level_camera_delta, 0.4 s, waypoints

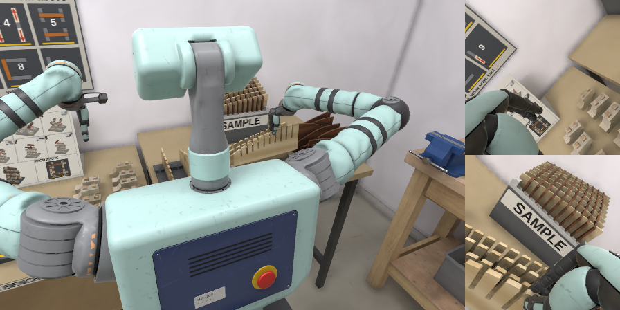R 174 492 993, -4 100 1, -28 -2 96, 2, tips 14 30 105, 18 44 106, 4 45 104. L -406 395 754, 0 100 0, 40 0 -92, 81, tips 13 10 103, 18 -89 104, 3 -89 105. Base. Camera 658, 2 52 85, 100 -4 0

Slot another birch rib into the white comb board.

R503515500500502500498t503511496i499496498m499497499 L500500500500500500500
